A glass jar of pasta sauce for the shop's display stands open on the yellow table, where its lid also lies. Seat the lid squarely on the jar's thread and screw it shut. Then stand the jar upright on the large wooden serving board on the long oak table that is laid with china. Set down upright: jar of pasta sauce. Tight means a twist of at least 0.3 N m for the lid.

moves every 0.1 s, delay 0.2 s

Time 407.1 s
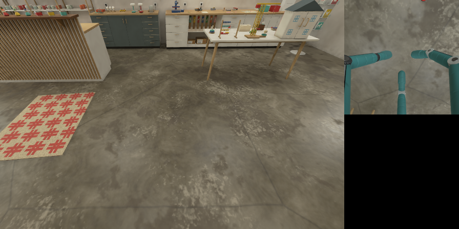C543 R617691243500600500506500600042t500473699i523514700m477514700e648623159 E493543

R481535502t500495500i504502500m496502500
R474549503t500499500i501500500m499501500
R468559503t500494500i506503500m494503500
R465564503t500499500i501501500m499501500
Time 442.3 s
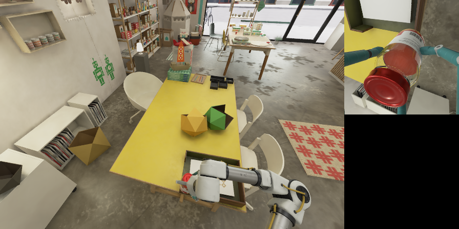C543 R519697321485591539436521426070t500457698i537522699m468519699e615651292 E493543

B496478494
B495471492
Rt501540490i453465481m540468482 B493465490
B492459488
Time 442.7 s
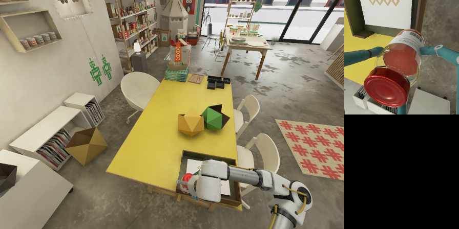C543 R521697321485591539436522426070t500457698i537522699m468519699e617652292 E493543

B491453487
B490448485
B489444483
B488440482
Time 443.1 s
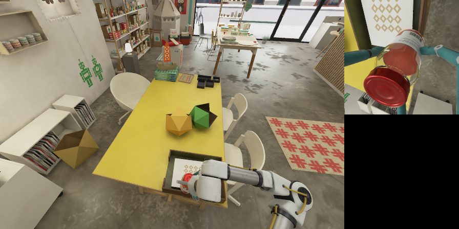C543 R521697321485591539436521426070t500457698i537522699m468519699e615652292 E493543

B487436482
Ri454464481m539468483 B487434481
R499497498 B486432481
B486432480
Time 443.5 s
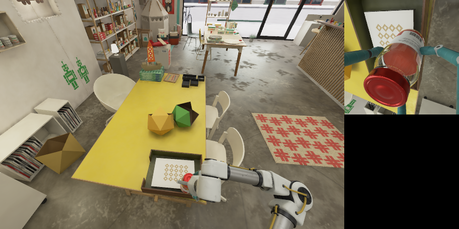C543 R520697321485591539436521426070t500457698i537522699m468519699e614652292 E493543

B486432480
B487433481
B487434481
B487436481
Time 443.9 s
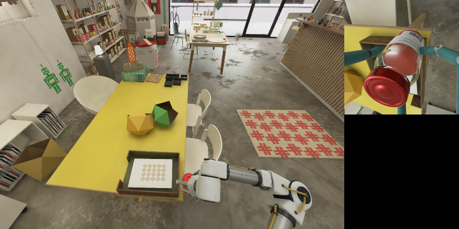C543 R519697321484591539436521426070t500457698i537522699m468519699e612652293 E493543

B488439483
Rt501540490i454464480m538468483 B489444484
B490449485
B491454486
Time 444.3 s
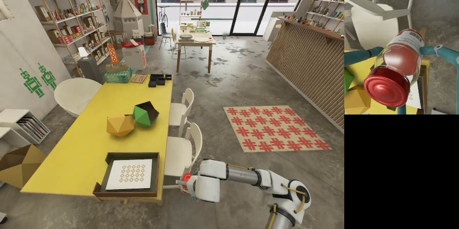C543 R518697321484591539436521426070t500457698i537522699m468519699e611652293 E493543

B492459488
B493465490
B495472492
Rt501540490i455463480m537468484 B496479494
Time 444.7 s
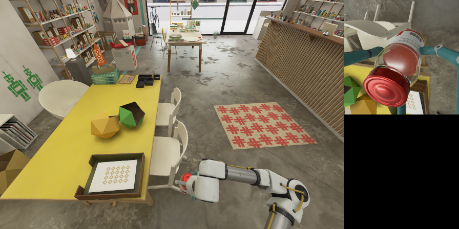C543 R517697321484591539436521426070t500457698i537522699m468519699e611651294 E493543

B497486496
B499493498
B501495499
B504490498
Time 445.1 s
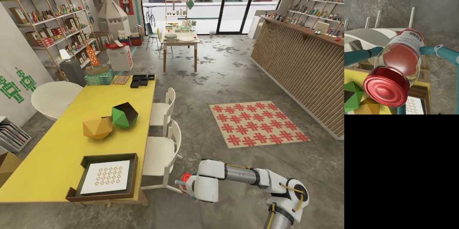C543 R517697321484591539436521426070t500457698i537521699m468519699e612651293 E493543

B507480496
B511469494
B514459493
B516452491
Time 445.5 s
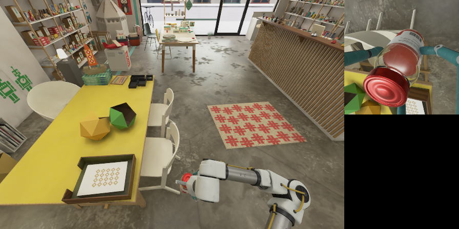C543 R521697321485591539437522426070t500457698i537522699m467519699e617651293 E493543

R504498499500500501500t501540490i455463480m536468484 B518447490
R502497498 B520443489
B521440488
B522439487
